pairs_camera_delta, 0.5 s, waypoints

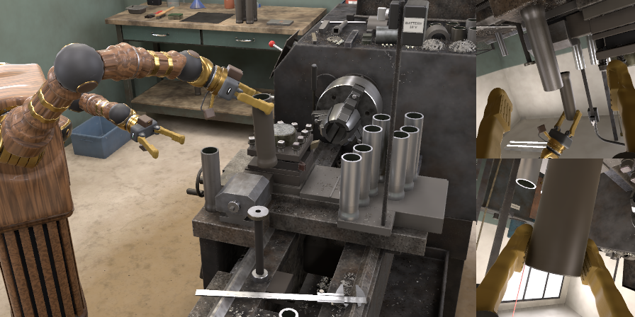R 64 -137 1384, 87 38 31, -12 -44 89, 46. L -210 -38 1700, 77 48 -41, 61 -39 69, 100. Camera 934, -4 -89 -45

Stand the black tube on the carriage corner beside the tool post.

R: position x=-88 y=-108 z=+175 rotation rx=-0.3 ry=-5.1 rz=-2.1 grip=-17 | L: position x=-1 y=+0 z=+0 rotation rx=+0.0 ry=+0.2 rz=+0.0 grip=+1
